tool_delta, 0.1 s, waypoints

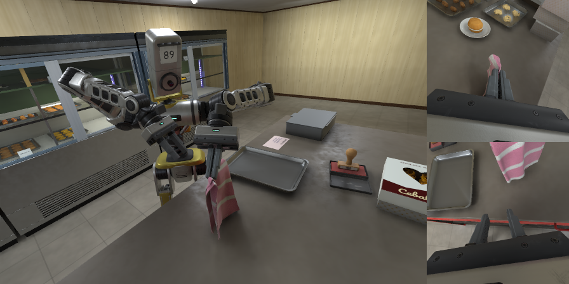R -137 316 579, 59 75 -30, -45 0 -89, 36. L -27 284 402, -19 60 -77, -97 0 24, 3. Camera 445, -4 44 90, 100 8 0

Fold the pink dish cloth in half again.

R500501500500499501500 L504501498501500499497
